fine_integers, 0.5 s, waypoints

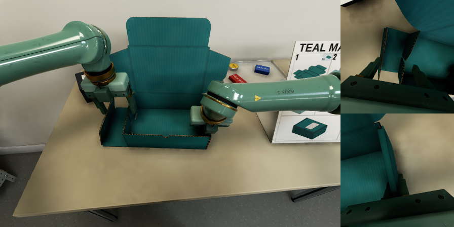R 513 -113 18, 33 0 -94, -3 -100 -1, 9. L 525 162 88, 0 -6 -100, -2 -100 6, 84. Base. Head 0 50. Camera 200 -1 455, 64 0 -77, 0 -100 0
51267,-11341,1754,-30949,509,-5330,929,52545,16160,8847,30825,-340,24,8427,0,0,0,14,8735

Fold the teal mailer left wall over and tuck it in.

51312,-11334,694,-30921,453,-5557,763,52565,13303,5471,30970,-362,-116,8364,-2,-8,-3,12,8734
